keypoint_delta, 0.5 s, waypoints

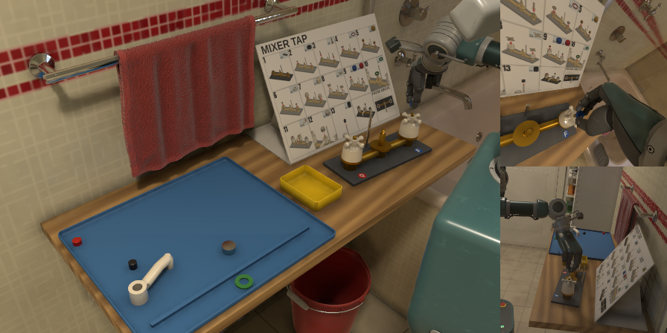R 409 557 1086, 0 100 0, 17 0 99, 9, tips 15 33 124, 25 57 126, 6 58 126, -10 43 56, -22 42 51. Base. Camera 698, 0 57 82, 100 -1 0

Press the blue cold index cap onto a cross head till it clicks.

R507522508501501509499501491t501513496i498492497m501497498r500500500l500500500
